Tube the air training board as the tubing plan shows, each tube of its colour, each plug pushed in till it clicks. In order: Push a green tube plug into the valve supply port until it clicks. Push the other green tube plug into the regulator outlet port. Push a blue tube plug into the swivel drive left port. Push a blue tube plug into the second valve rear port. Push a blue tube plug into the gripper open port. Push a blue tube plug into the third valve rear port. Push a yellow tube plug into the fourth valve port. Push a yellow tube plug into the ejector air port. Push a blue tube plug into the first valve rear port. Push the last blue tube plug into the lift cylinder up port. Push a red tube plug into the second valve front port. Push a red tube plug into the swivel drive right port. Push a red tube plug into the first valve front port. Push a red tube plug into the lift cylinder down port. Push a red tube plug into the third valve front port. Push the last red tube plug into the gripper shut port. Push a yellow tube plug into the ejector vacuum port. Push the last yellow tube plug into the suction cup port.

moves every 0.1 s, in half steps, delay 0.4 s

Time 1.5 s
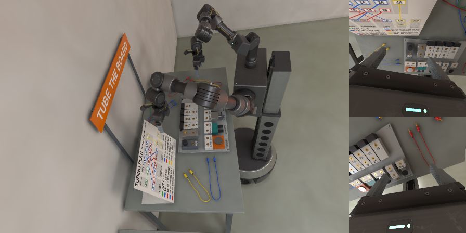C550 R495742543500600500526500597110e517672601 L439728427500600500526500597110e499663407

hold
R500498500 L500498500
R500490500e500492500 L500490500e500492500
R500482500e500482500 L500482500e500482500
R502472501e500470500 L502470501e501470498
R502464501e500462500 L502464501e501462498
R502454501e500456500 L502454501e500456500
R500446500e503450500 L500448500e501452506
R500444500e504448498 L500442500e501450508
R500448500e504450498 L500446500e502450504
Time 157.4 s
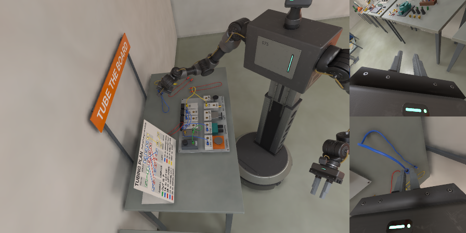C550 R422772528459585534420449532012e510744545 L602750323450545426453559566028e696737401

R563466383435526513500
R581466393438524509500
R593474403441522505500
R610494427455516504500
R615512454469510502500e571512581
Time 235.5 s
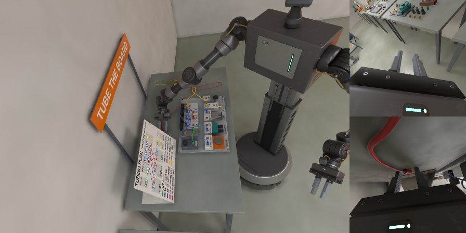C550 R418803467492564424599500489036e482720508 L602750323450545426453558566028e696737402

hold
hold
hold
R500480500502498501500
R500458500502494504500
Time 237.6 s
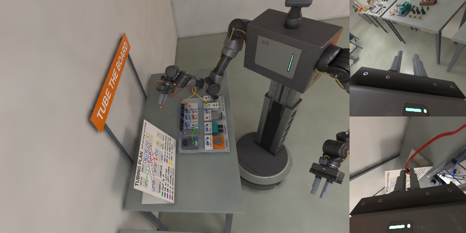C550 R431732473443572461551568553012e511745510 L602750323450545426453558566028e696737402

R609500412528454533500
R610530410532452527500
R608554416537454520500
R605568427539458514500
R601590446543462510500
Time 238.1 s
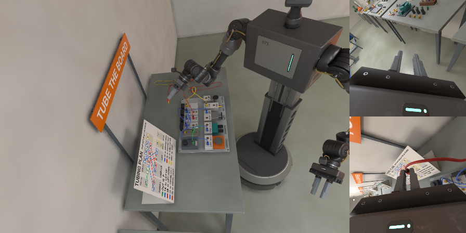C550 R452715456429553454502567575012e507744529 L602750323450545426453559566028e696737402

R594606465545466506500
R590620477545470504500
R584624485542476504500
R577628491539482502500
R569628492534486501500
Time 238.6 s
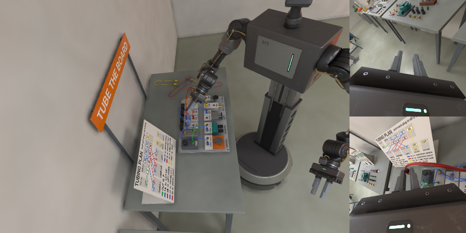C550 R473731441437560451470540587012e505742532 L602750323450545426453558566028e696737402

R554624491530492497500
R536614495524498498500
R521600498517502498500
R509584502510504500500
R502562501506502499500
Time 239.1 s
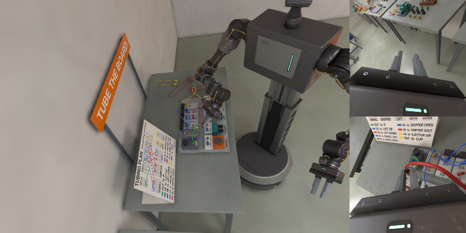C550 R492761438443573463455510589012e502740530 L602750323450545426453559566028e696737402

R499546502503502500500
R500526500
R502512501
hold
hold
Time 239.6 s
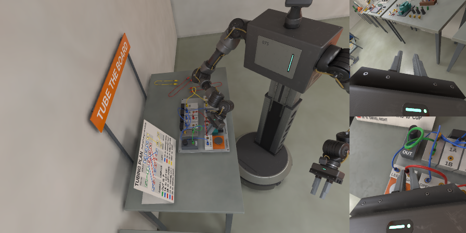C550 R495783437442577472457500590012e496736522 L602750323450545426453558566028e696737402

hold
hold
hold
R502504497499500504500
R504508498498500509500
R501510498498500509500
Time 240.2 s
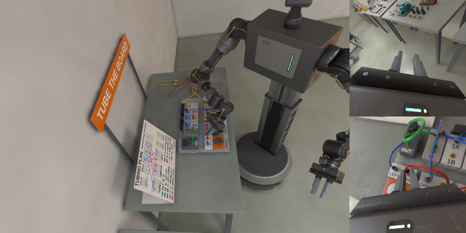C550 R496784437442577472457500590012e495735521 L602750323450545426453558566028e696737402

R497512500499500504500
R499512502
R499512502
R500512500
R498512499
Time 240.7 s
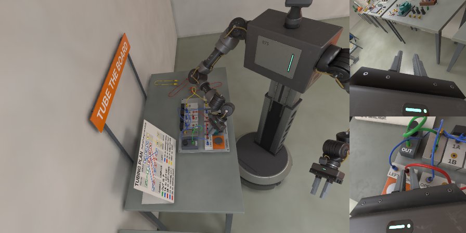C550 R496786437439574471457499590012e491731517 L602750323450545426453558566028e696737402

R498514499
R498514499
R500516500
R500518500
R500522500
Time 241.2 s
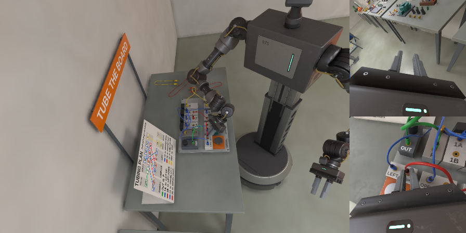C550 R496788437438573471457499590012e489729514 L602750323450545426453558566028e696737402

R500520500
R500522500
R498500499501500498500
hold
hold
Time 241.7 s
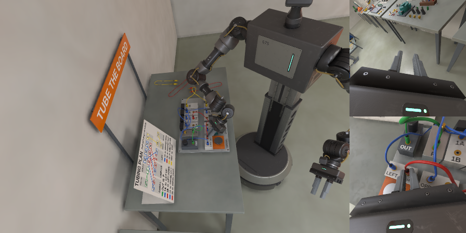C550 R496790437437572471457499590012e488728512 L602750323450545426453558566028e696737402

hold
R500500500
hold
R500500500501498498524
hold
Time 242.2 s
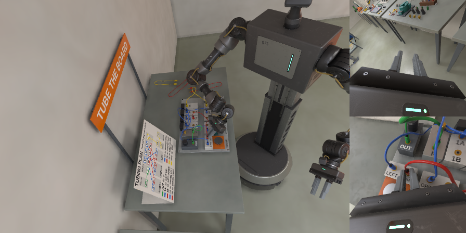C550 R496790437438573471457499590012e489728513 L602750323450545426453558566028e696737402

hold
hold
R504494501
R517478508497496498500
R532458514490490493500
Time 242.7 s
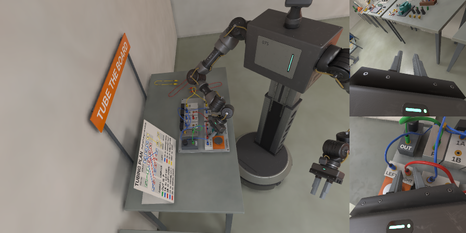C550 R496790437439574471457499590036e489728513 L602750323450545426453558566028e696737402

R544440521482480484500
R550426523476470475500
R557420528475460466500e432414564
R560416533479454462500e423390562
R554418545487454460500e425378559
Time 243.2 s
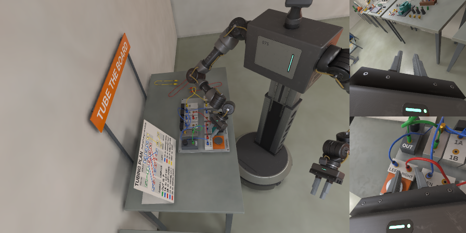C550 R501783439445574463451507587036e487727519 L602750323450545426453558566028e696737402

R545424559494454461500e443378575
R535434584504454458500e462380604
R529440604509452454500e483382632
R521444621516454452500e501388638
R515446629519458452500e519398627
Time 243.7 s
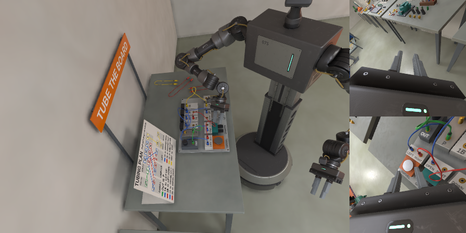C550 R515763448486578438431536562036e471702535 L602750323450545426453558566028e696737402

R509456634523464450500
R505470639527472448500
R499484644530482447500
R493492645529490449500
R492500647529500452500
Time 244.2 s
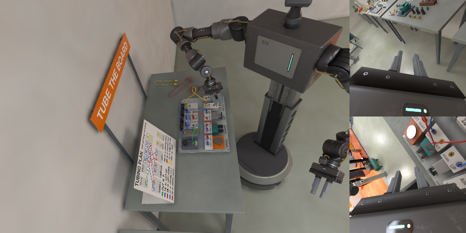C550 R520750477537579452431558542036e472677566 L602750323450545426453559566028e696737402

R491506648528508456500
R482512647528514463500
R471520641525520474500
R454532631525522486500
R441542625527522498500
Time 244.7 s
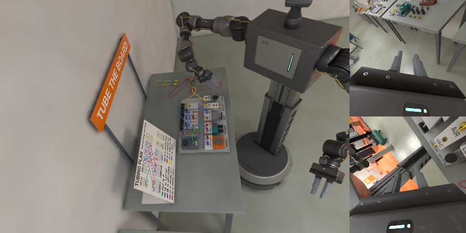C550 R520748512570565471456572553036e484669586 L602750323450545426453558566028e696737402

R430550620528516506500
R425554616529510514500
R422556617532500517500
R421558618538492516500
R423558615543482512500
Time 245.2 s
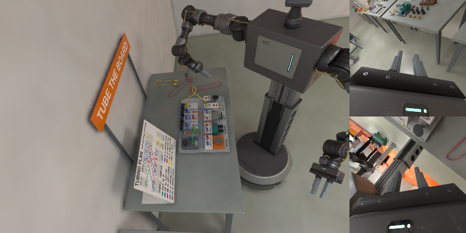C550 R509756544572563471474563573036e492666594 L602750323450545426453558566028e696737402

R426556612549472512500e449536439
R432552604551464509500e442542424
R433548595552460507500e440542410
R441556588552460501500
R446564575544464498500
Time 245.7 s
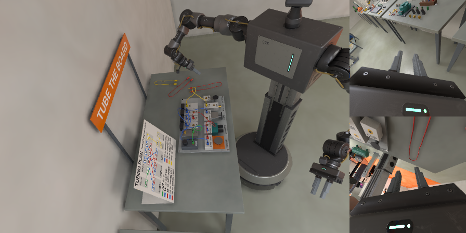C550 R492768570566575494464538585036e488670590 L602750323450545426453558566028e696737402

R463574552535470496500
R480576527524478498500
R492566511513486500500
R496550505
R499528502503496500500
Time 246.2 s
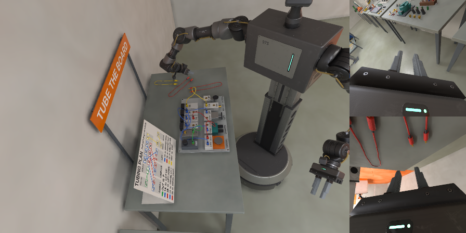C550 R478784592559567545437504577036e474689562 L602750323450545426453558566028e696737402

hold
hold
R499500502
hold
R499508502500500500493
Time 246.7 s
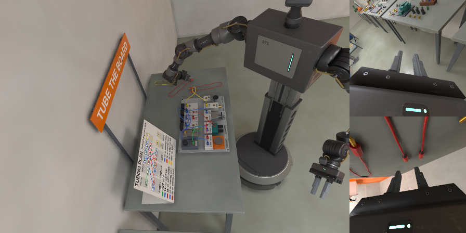C550 R477794594557563552432501573036e474702552 L602750323450545426453558566028e696737402

R500526500
R500540500
R499542502e522560461
R496534502
hold
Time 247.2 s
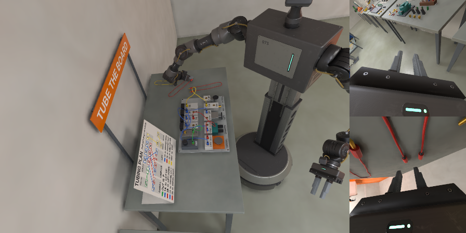C550 R477796594557564552432501573029e475704550 L602750323450545426453558566028e696737402

hold
R500500500
hold
R498500499502500501472
hold
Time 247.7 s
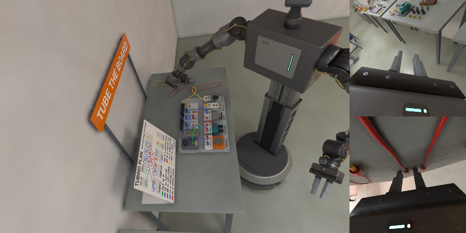C550 R477803594557563553432501573029e479714543 L602750323450545426453558566028e696737402

R500500500500500500500
hold
hold
hold
hold
hold
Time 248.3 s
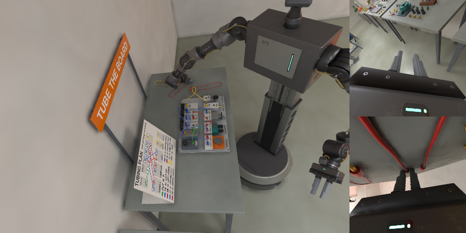C550 R476803594556563553432500573012e479714543 L602750323450545426453558566028e696737402

R500478500497506500500
R500454500492512501500
R500432500482524504500
R501424498472534504500
R493420492464542508500
R482422484459544512500e500410580
R464422471454542518500
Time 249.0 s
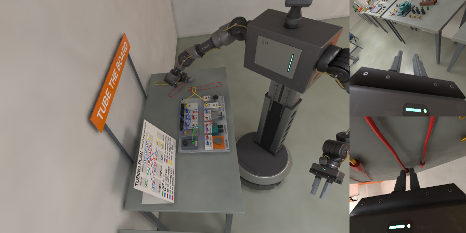C550 R476798594558566548435502576012e475704552 L602750323450545426453558566028e696737402

R451422458452536524500
R433422449450528533500
R422424444451522538500
R413426437452518541500
R410424430456514542500
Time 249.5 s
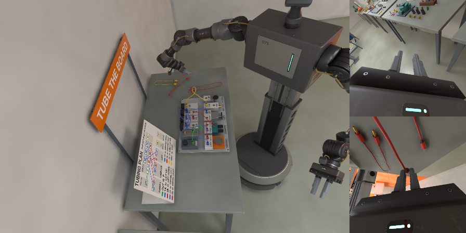C550 R471779590559581504462524589012e477681573 L602750323450545426453559566028e696737402

R405424426463510542500
R405422426472506541500
R404420425479504542500
R405420426484504541500
R408424426490506540500
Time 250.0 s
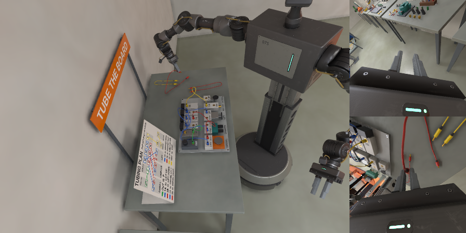C550 R454762577532589466465544582012e485669587 L602750323450545426453559566028e696737402

R409424424493508540500
R412424421496508539500
R411420418497510538500
R413418417498512539500
R416416419500514537500
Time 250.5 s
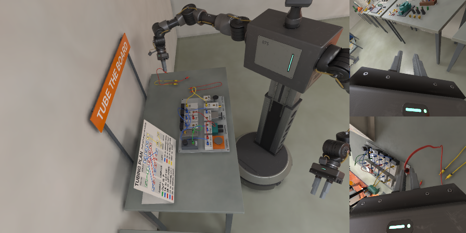C550 R428741557496587450451542577012e492664594 L602750323450545426453559566028e696737402

R417418420500518540500
R417418417500520540500
R420420417497524540500
R427424410496524539500
R453450400496520532500
